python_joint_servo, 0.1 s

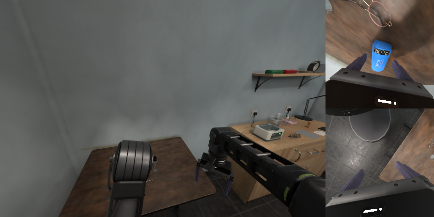R joints -46 29 -12 82 -11 81 38, 461 37 237, 0 0 -100, 0 100 0, 110. L joints -40 29 -88 128 32 4 6, 394 558 56, 27 49 -83, -95 28 -15, 88. Torso joints 441. Camera 52 49 740, 80 48 -35, 52 -86 0
right.servo_j([-0.809, 0.511, -0.209, 1.439, -0.185, 1.411, 0.665])
right.gripper.move(0.110)
left.servo_j([-0.691, 0.500, -1.543, 2.228, 0.567, 0.072, 0.106])
left.gripper.move(0.088)
torso.move(0.441)

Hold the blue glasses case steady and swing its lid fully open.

left.servo_j([-0.813, 0.524, -1.671, 2.243, 0.562, 0.127, 0.114])
